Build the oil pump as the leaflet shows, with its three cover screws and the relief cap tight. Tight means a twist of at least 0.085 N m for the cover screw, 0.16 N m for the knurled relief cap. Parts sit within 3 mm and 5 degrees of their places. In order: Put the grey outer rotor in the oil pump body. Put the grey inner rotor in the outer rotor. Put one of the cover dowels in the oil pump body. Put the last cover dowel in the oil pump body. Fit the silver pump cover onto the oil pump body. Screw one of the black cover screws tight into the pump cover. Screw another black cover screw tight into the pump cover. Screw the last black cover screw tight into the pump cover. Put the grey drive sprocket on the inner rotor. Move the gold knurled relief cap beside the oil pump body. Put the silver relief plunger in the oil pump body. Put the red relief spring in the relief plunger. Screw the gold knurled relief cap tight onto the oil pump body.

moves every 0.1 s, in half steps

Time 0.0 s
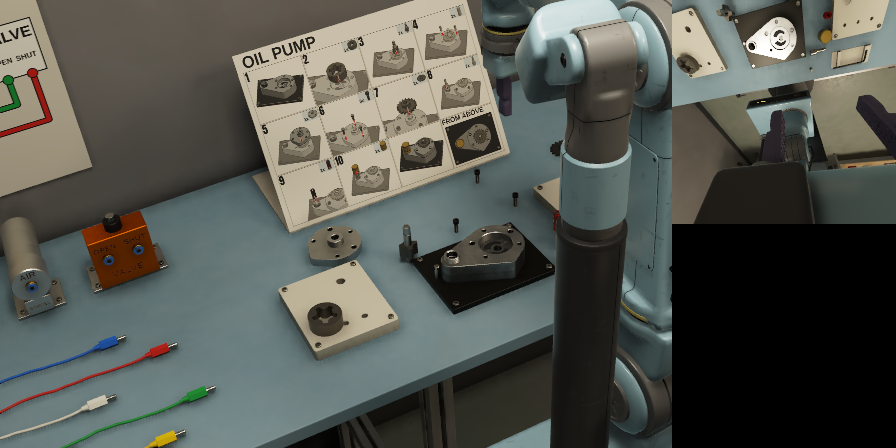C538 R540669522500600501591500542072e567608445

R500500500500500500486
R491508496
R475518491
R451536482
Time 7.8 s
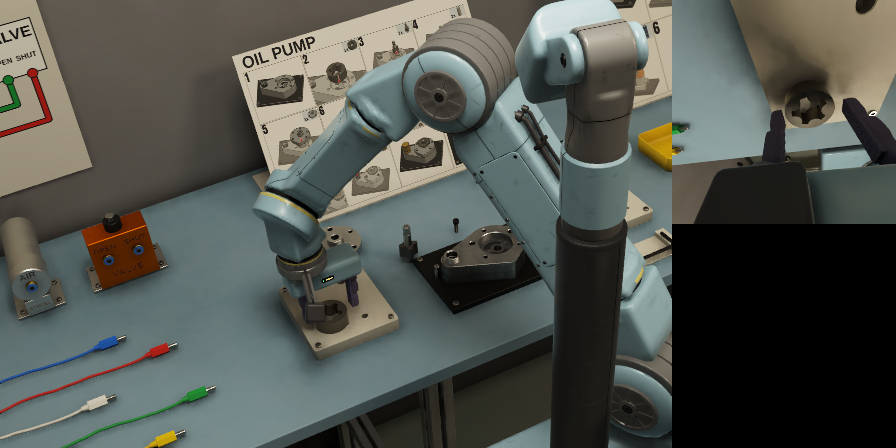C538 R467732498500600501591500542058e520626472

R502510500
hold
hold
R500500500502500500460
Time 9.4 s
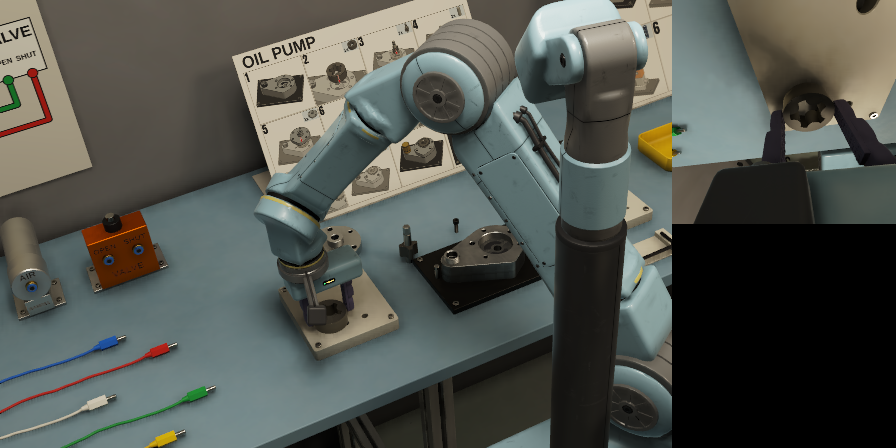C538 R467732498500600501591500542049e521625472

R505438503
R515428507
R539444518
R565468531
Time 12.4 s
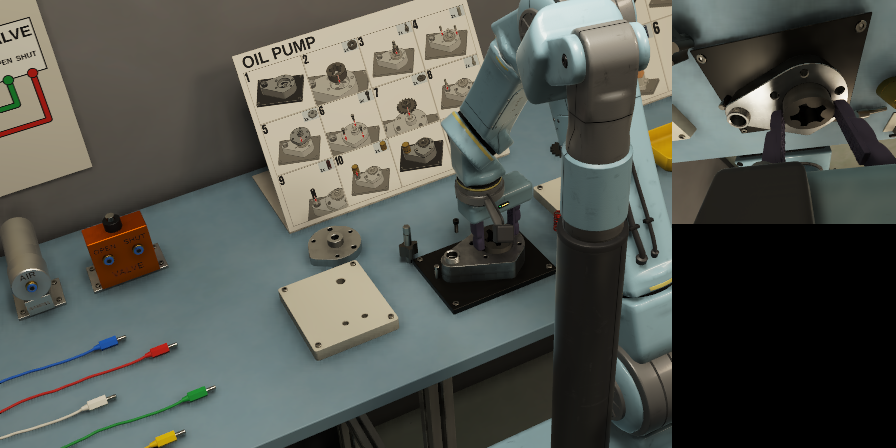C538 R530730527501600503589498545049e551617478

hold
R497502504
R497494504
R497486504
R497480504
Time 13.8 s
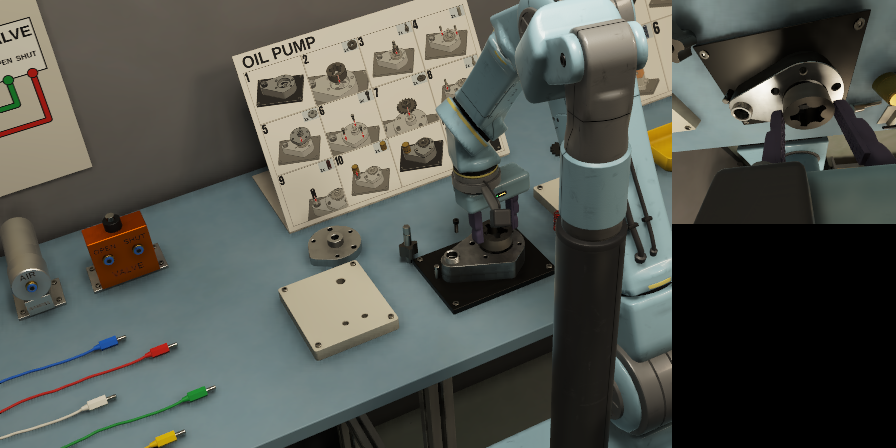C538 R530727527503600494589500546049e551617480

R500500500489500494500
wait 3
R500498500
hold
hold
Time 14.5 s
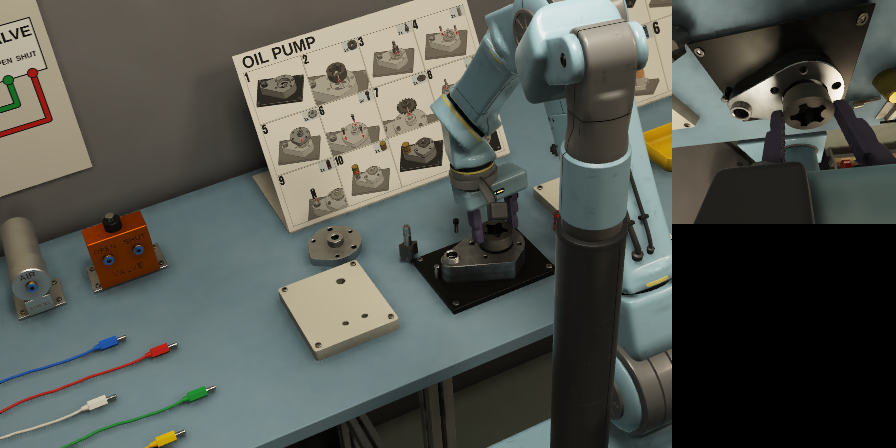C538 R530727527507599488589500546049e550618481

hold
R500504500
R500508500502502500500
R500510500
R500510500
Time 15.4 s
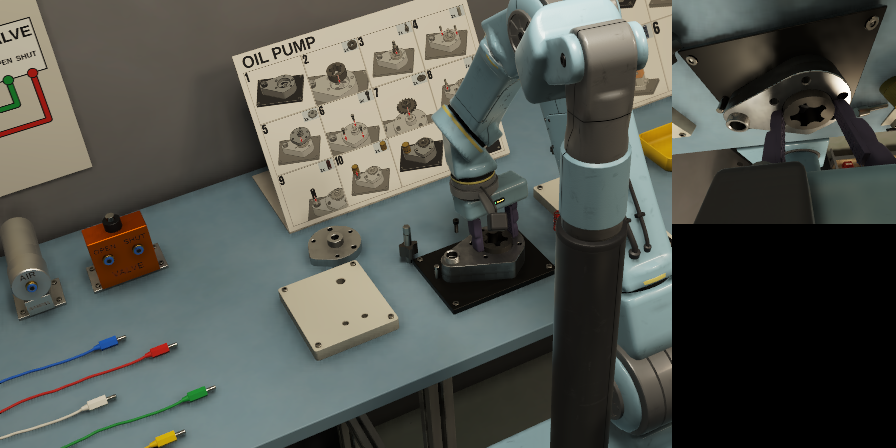C538 R530731527506599489589500545049e549620484

hold
R500502498500500500510
R500502498500500500507
hold
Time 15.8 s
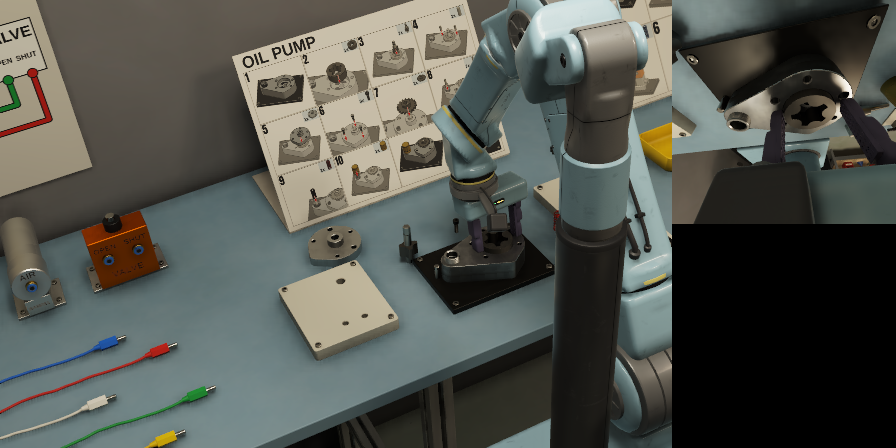C538 R530731527506599489589500545056e549620484

hold
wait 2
R500488500
R500472500
R500450500
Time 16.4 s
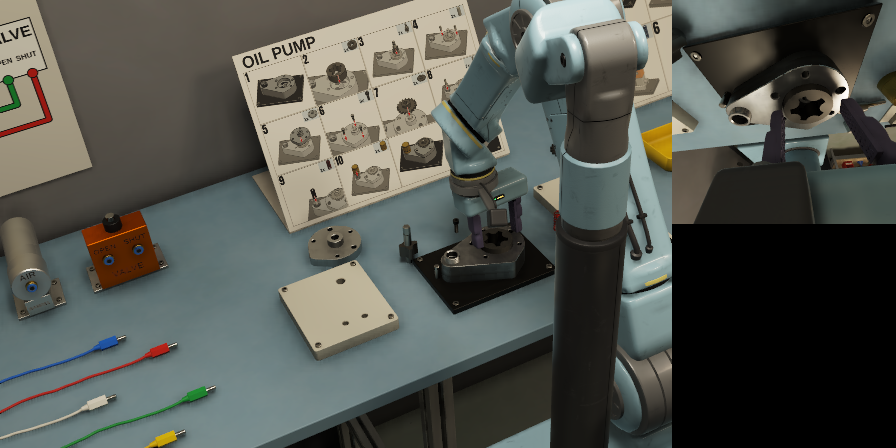C538 R530729527506599489589500545056e550619482

R498432500500500500464
R493422503
R483428505502500502500
R457450512504500503500
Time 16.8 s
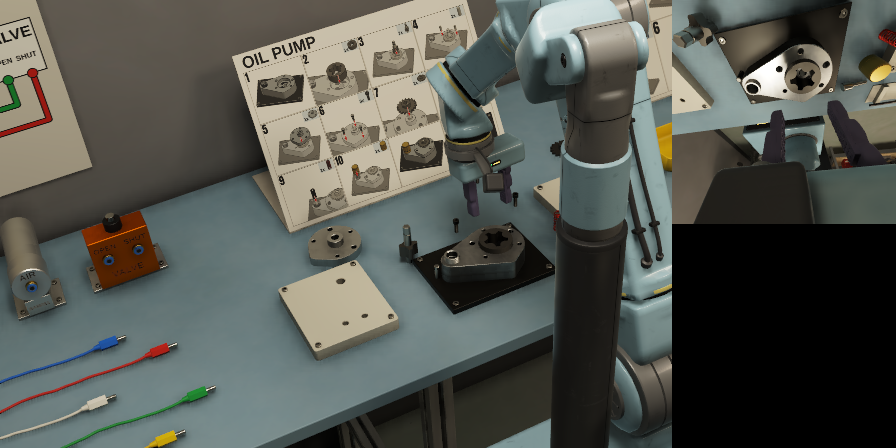C538 R528712528505599489589500545038e553614473

R431474517507502504500
R412492521511502504500
R408502522511502506500
R412518521511504506500
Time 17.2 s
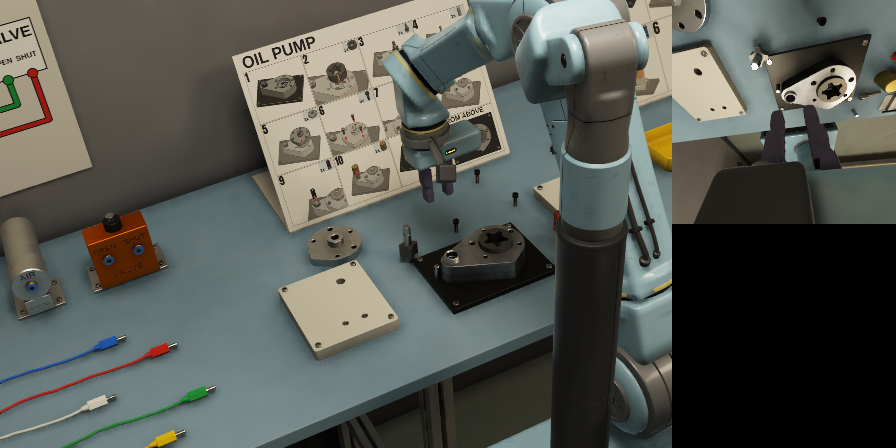C538 R511709532502600497590500544020e547616475

R427534520509504504500
R457548512
R487554504502500502500
R500546500
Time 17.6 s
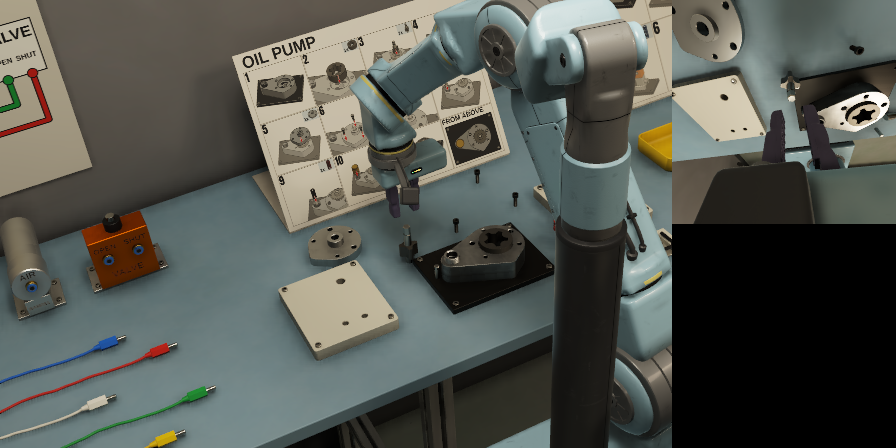C538 R500717535501600501591499542020e540621481

R500530500
R500516500
hold
hold
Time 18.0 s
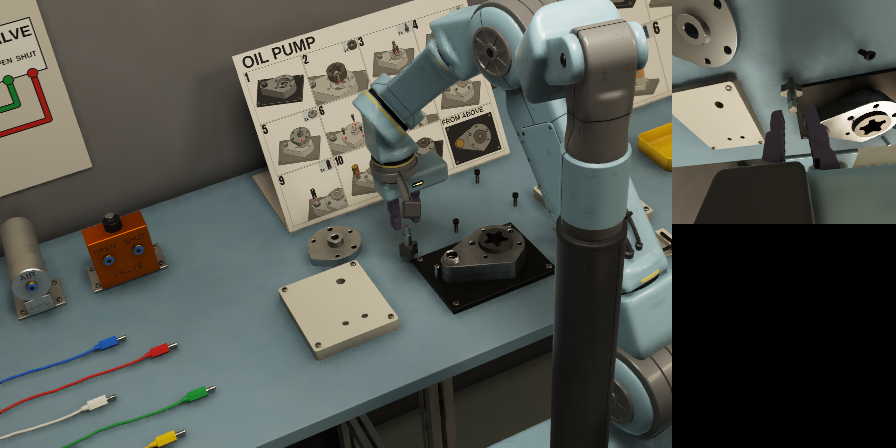C538 R500722535500600501591500543020e539622483

hold
hold
R502510500
R502520500
R502528500
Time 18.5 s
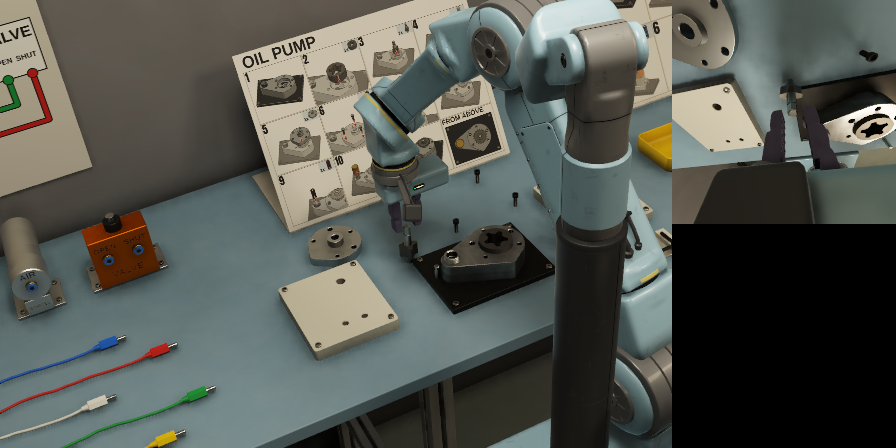C538 R500724535500600501590500543020e539623484

R502532500
R504528501
R504520501
R504508501
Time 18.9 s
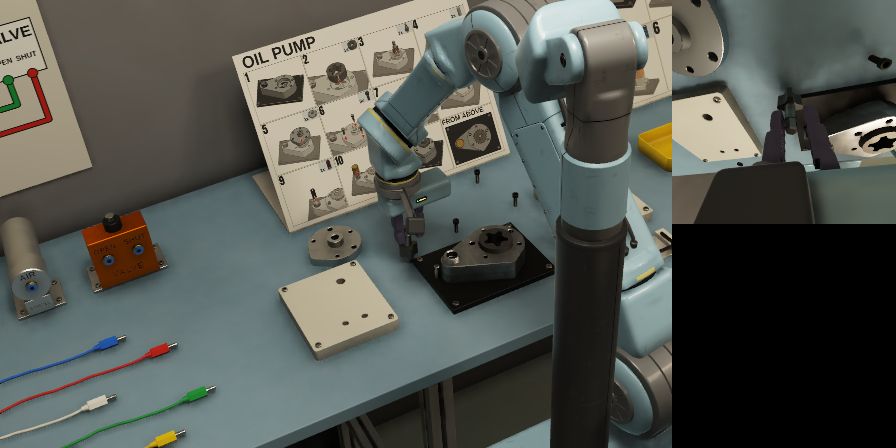C538 R501730535500600501590500543020e537624487

hold
R500500500
R500500500500500498480
hold
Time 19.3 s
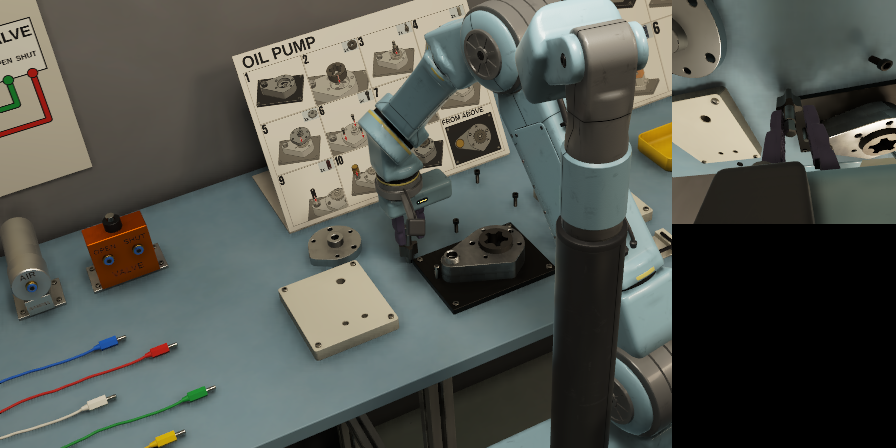C538 R501731535500600501591500543020e537625487

R500500500500500500500
hold
hold
hold
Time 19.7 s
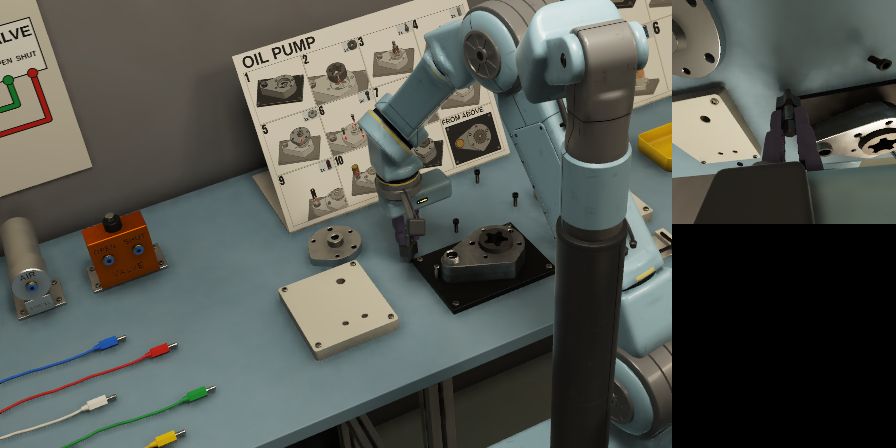C538 R501731535500600501591499542011e537625487

hold
hold
R500482500
R500460500
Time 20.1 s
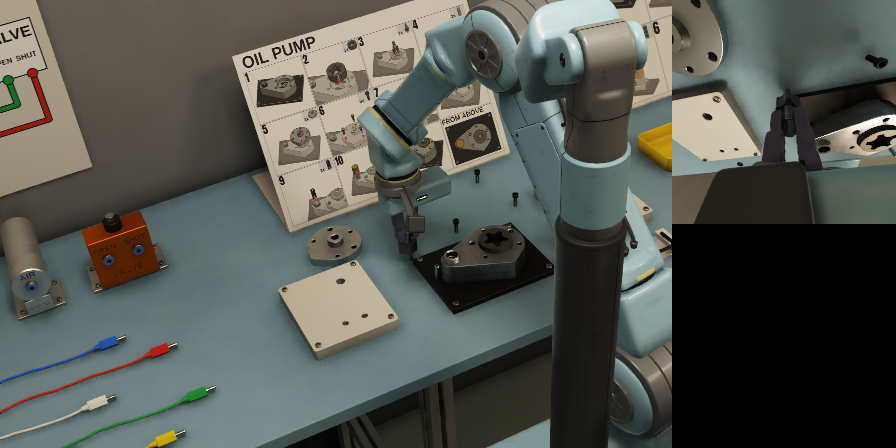C538 R501728535500600501591499542011e537624486

R500436500
R504424499500496500500
R525432495500478500500
R553450492500458500500
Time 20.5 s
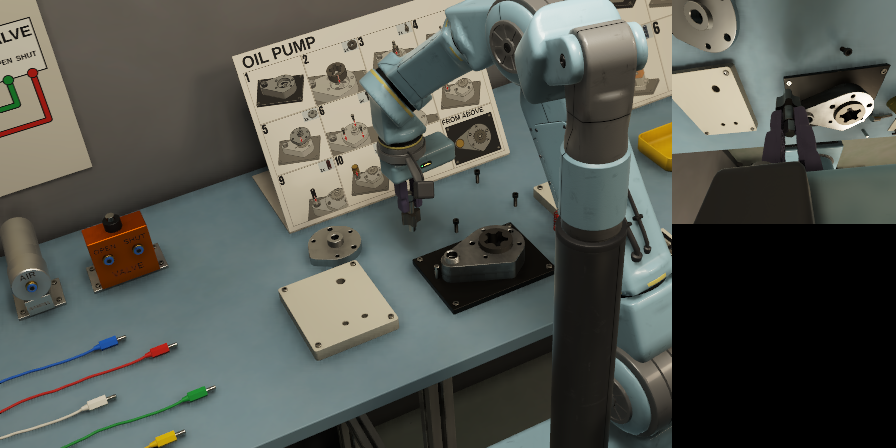C538 R505713534500600501585499553011e543619479

R578474489498440500500
R591492485498428500500
R593500484500426500500
R595502484500426500500
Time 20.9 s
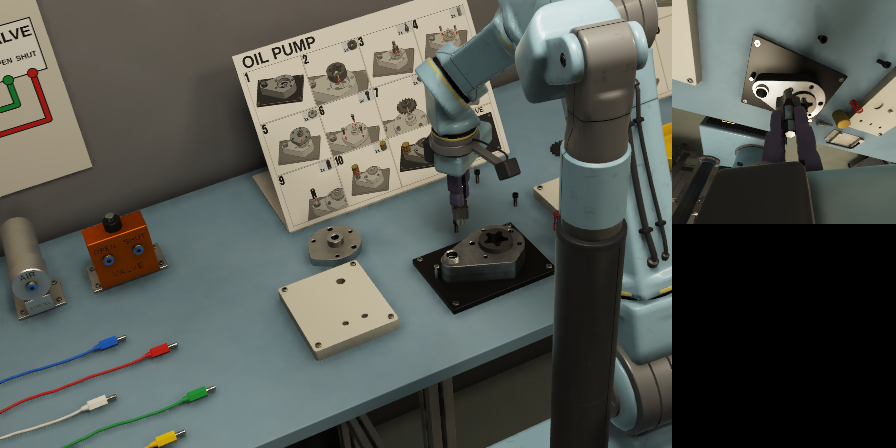C538 R522712532500600501552499585011e555614473

R580514485500436500500
R555538491500454500500
R534548494500472500500
R515540499
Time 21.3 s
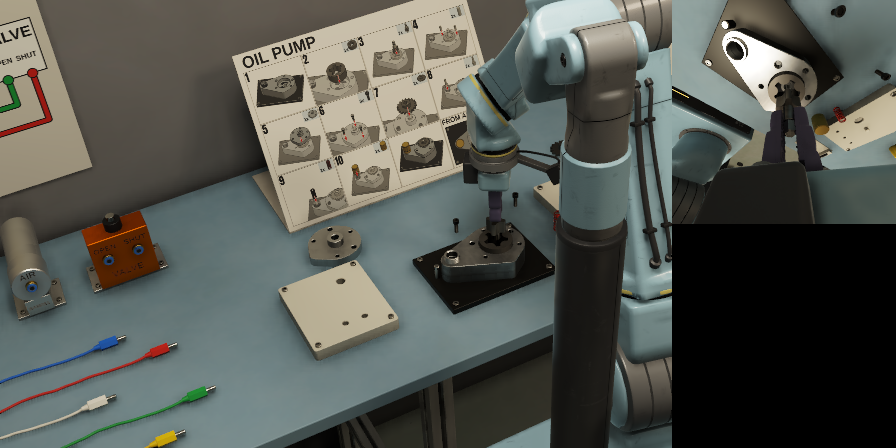C538 R536718529500600501518499598011e560614473

R502524498
hold
hold
hold
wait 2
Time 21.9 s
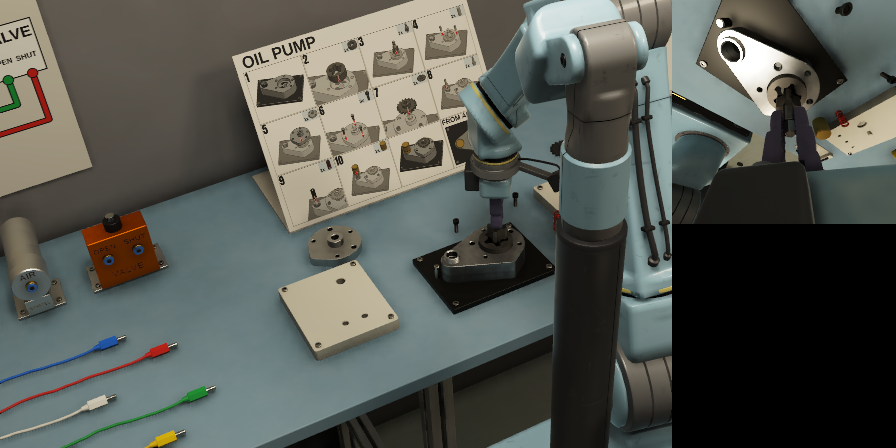C538 R536721529500600501518499598011e559614475

R500504502502500498500
R500508502502498498500
R500510500
R500512500
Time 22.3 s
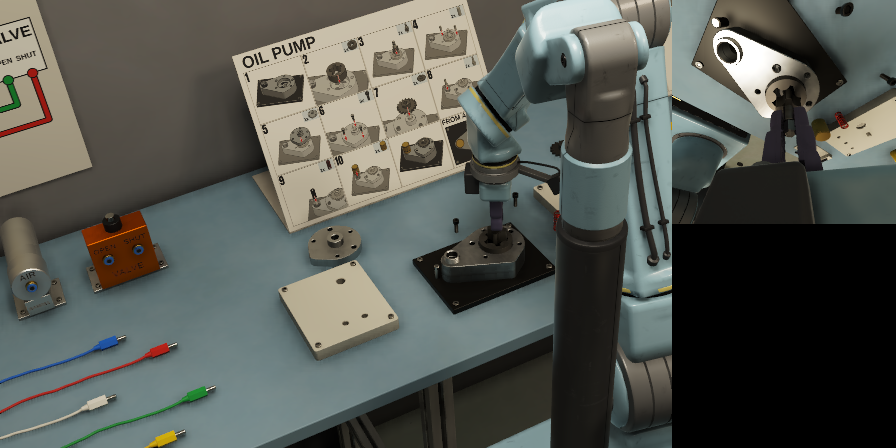C538 R536723529501600502517498599011e559615475

R500516500
R500518500
R500516500
R500514500
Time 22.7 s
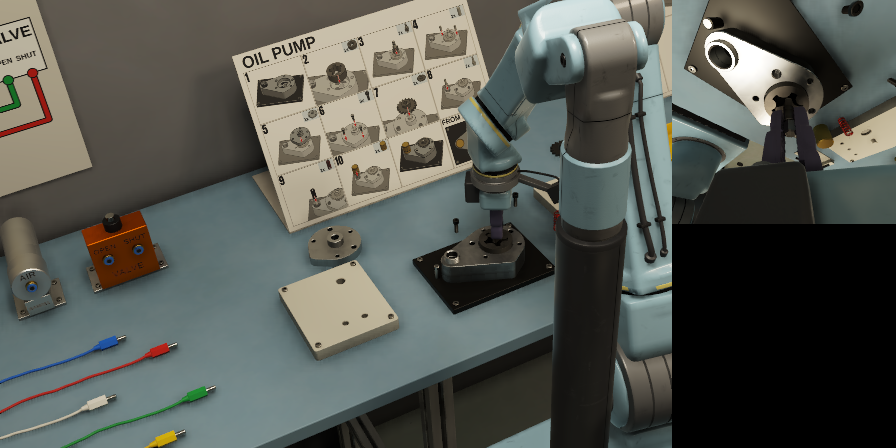C538 R536727529501600501517498599011e558616478

hold
hold
R500502500500500500510
R500502500500500500507
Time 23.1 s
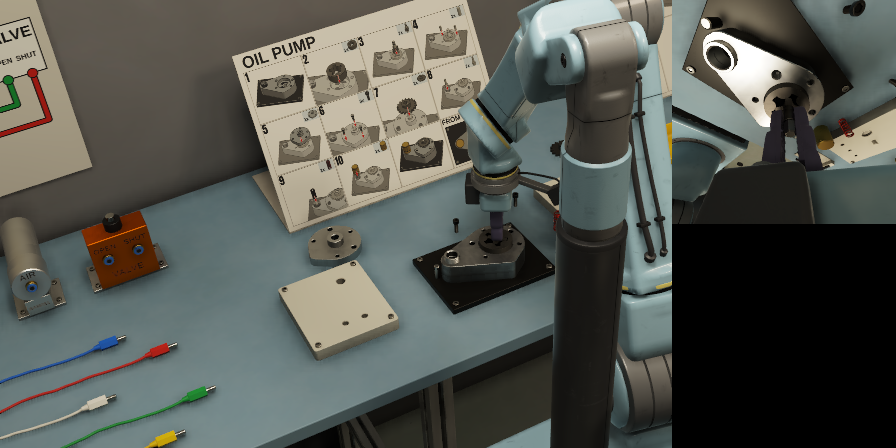C538 R536727529501600502517498599011e558616479

hold
hold
hold
hold
R500484500
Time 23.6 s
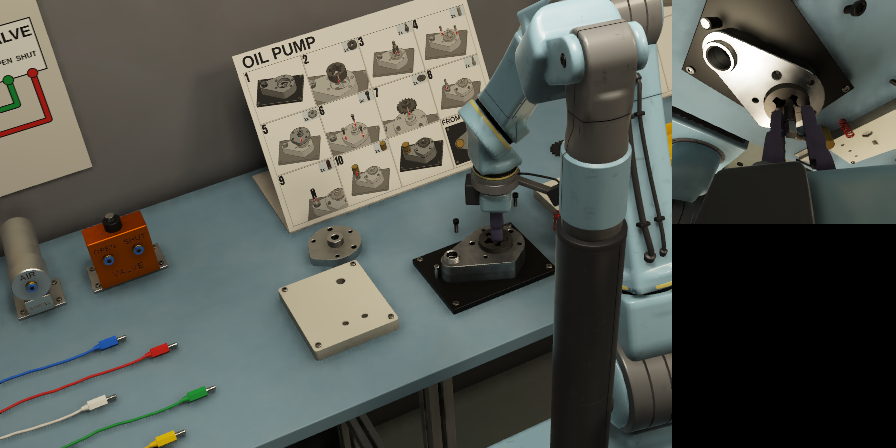C538 R536727529501600502517498599018e558616479

R498466500500504500497
R495448497500518500500
R488442498500538500500
R480458496500562500500
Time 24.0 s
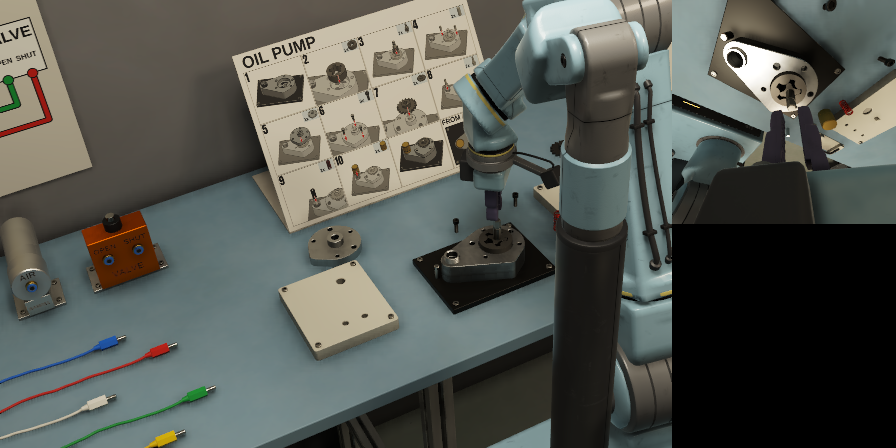C538 R534716529501600502537498593015e559613471

R475482495500580500500
R473496495500588500500
R473498495500592502500
R473500495500592502500
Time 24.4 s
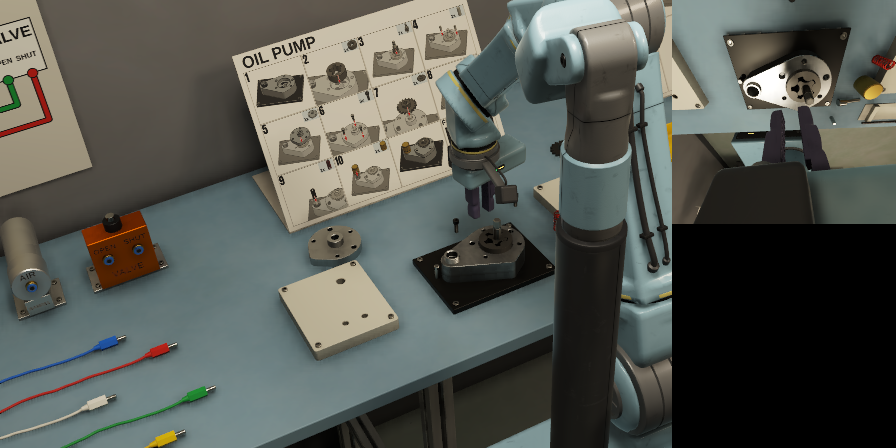C538 R529715528500600502583499556015e556613469

R473500493500592500500
R471500492500592500500
R473502495500594502500
R473502495500594502500
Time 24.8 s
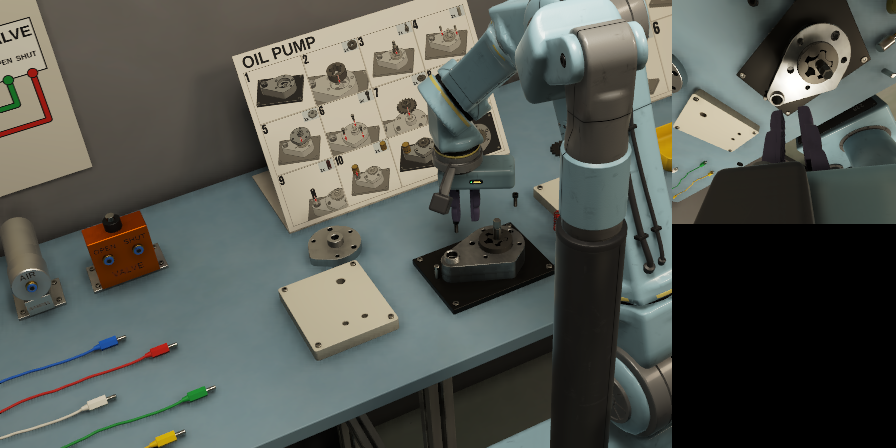C538 R522715526500600501598500479015e552613469

R471500494500594500500
R471500494500592500500
R473502495500594500500
R473504493500594502500
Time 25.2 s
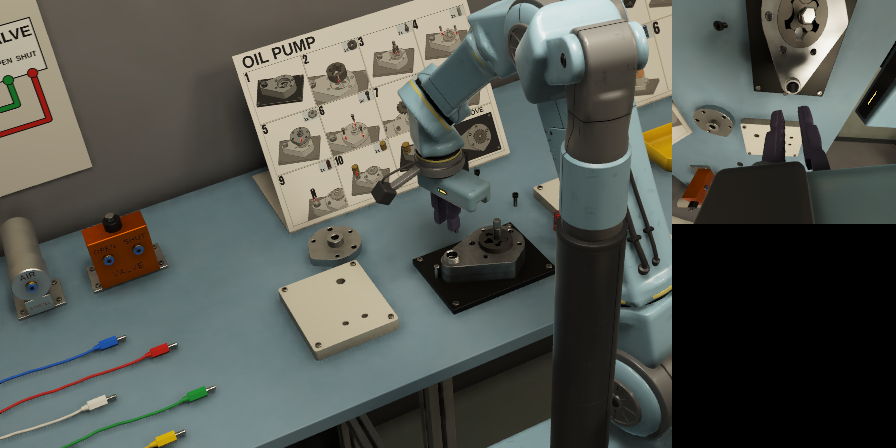C538 R516715525500600501560501420015e547614468

R475514495500588502500
R478528496500576500500
R486546497500546500500
R494558499500516500500
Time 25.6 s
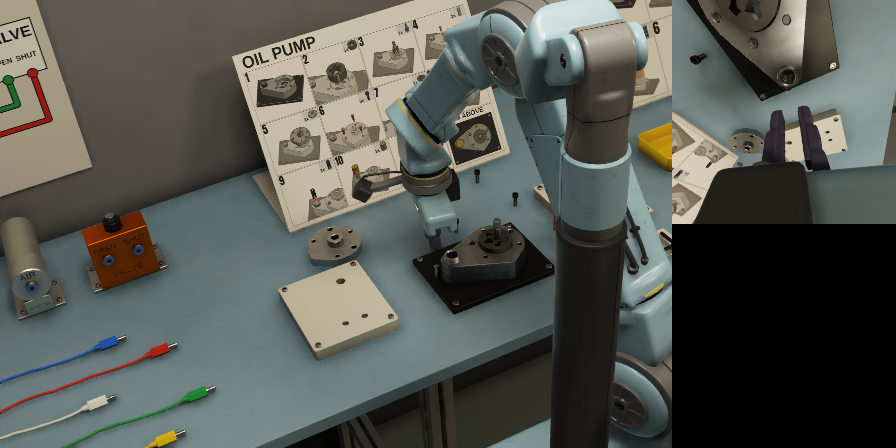C538 R512723524500600501518501402015e540616470

R500552500
R500534498500500502500
R500516498
hold
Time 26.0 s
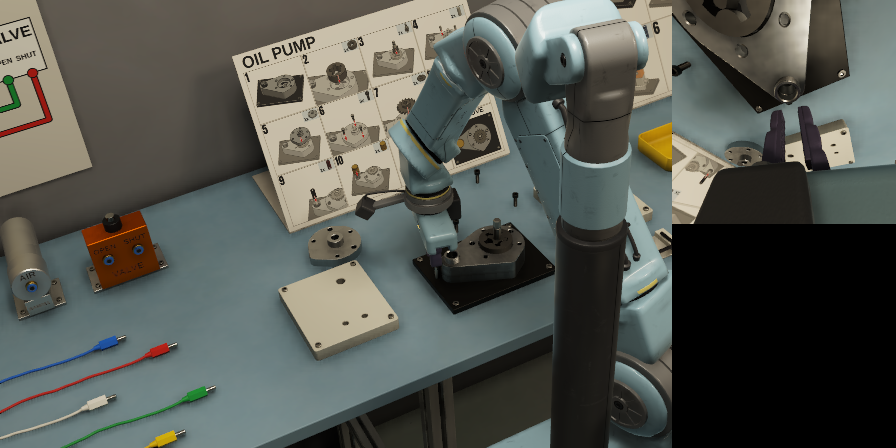C538 R511729524500600501518501402015e537619474

hold
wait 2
R502508502
R502516502
R500520500
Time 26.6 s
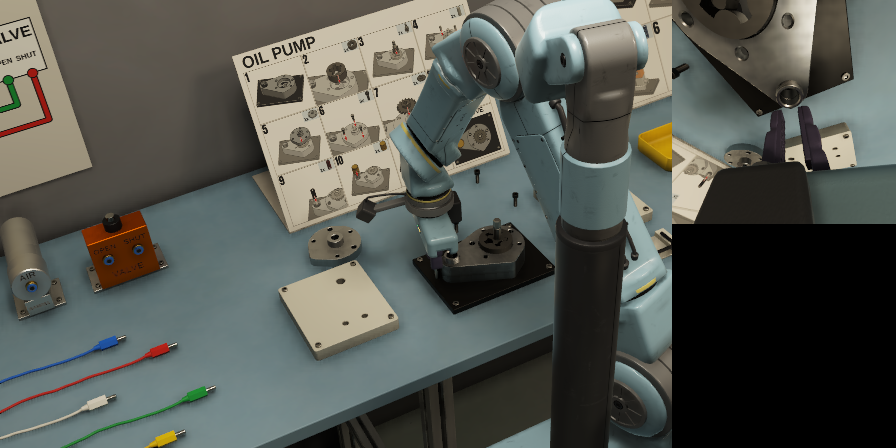C538 R512732524500600501518501402015e536620475

R500522498
R500520498
R501514496
R501508496
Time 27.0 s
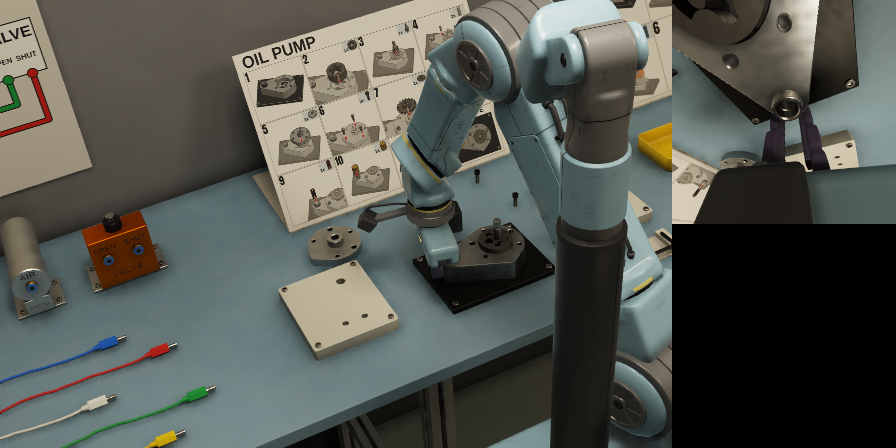C538 R512735523500600501518501402015e535621477

hold
hold
R500500500500500500485
hold
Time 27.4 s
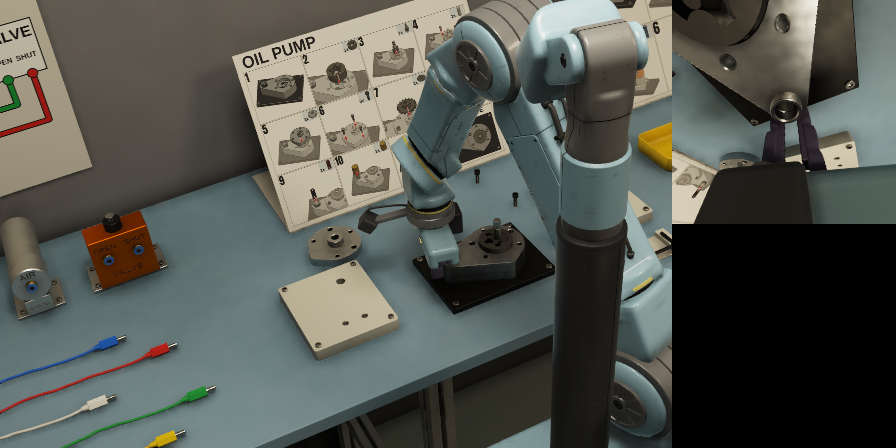C538 R512736523500600501518501402008e534621477

hold
hold
hold
hold
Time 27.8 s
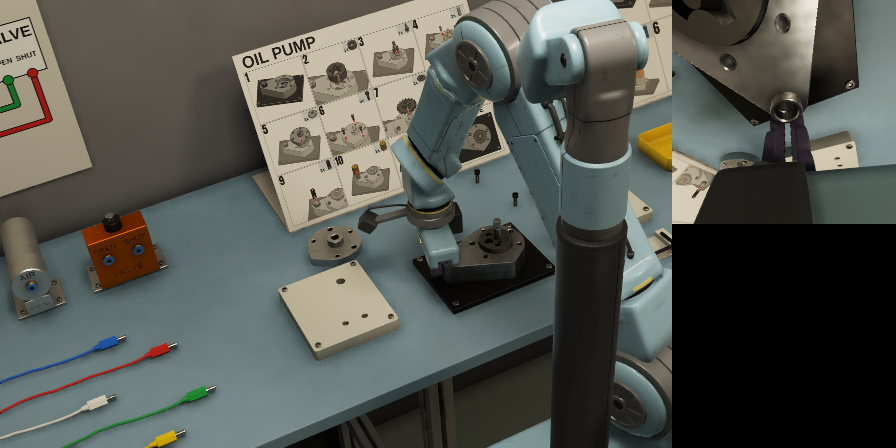C538 R512736523500600501518501402006e534621477

hold
hold
R500482500
R500462500
R504440501
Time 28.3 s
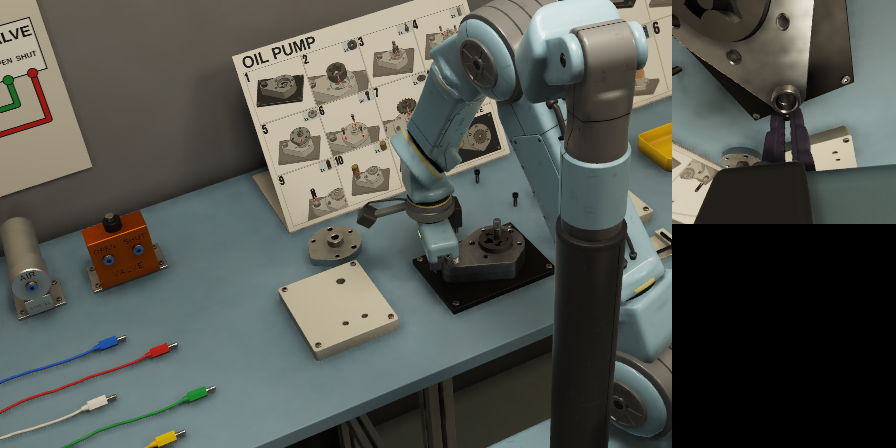C538 R512732523499600501518501402006e536620475

R509430506500504500500
R534448523500518500500
R558478538500532498500
R561506541500534500500
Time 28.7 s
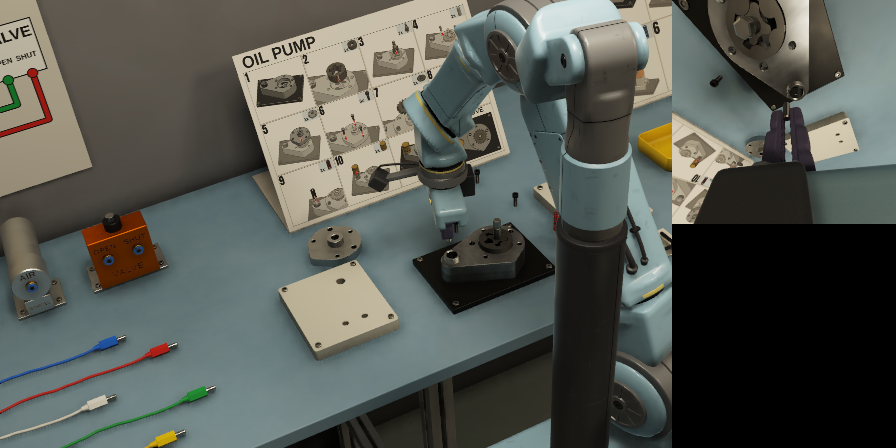C538 R519721528500600501505501400006e542616471

R551520533500528500500
R531528518500516500500
R511526506
R502514500
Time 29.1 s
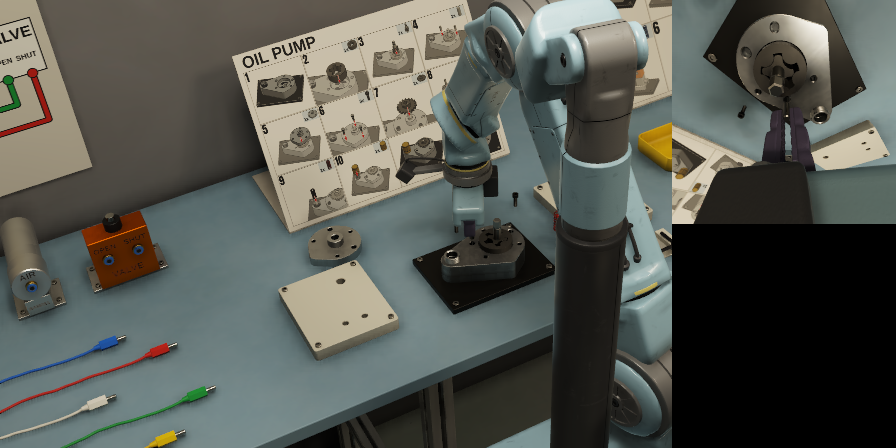C538 R526726532500600501491501400006e542618476

hold
hold
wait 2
R498504498
R499508496
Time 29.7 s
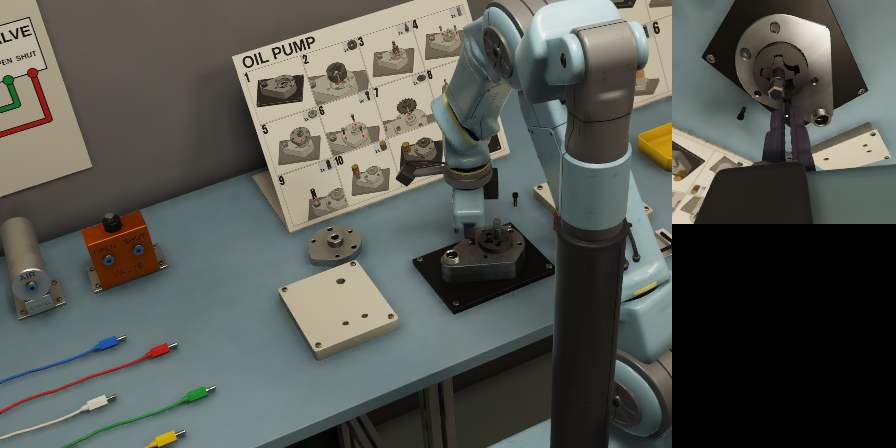C538 R526727532500600501492501400006e542618476

R498512498
R500514500
R500516500
R500516500
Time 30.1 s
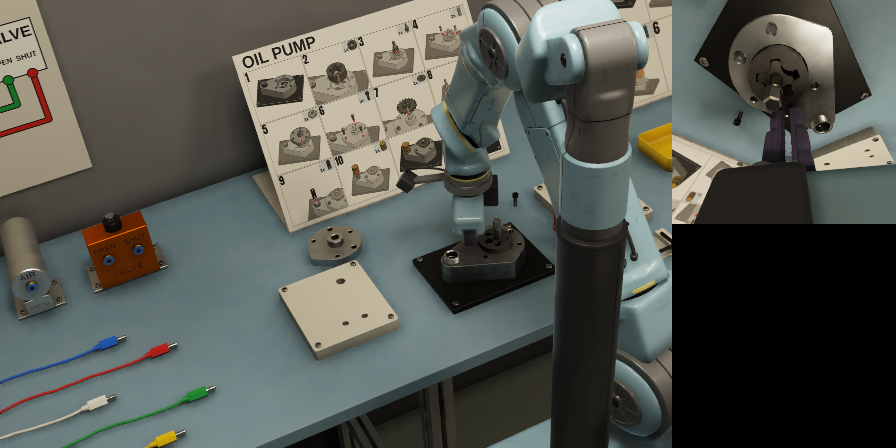C538 R526729532500600501492501400006e540619478

hold
hold
R500502500500500498510
R500502500500500498507
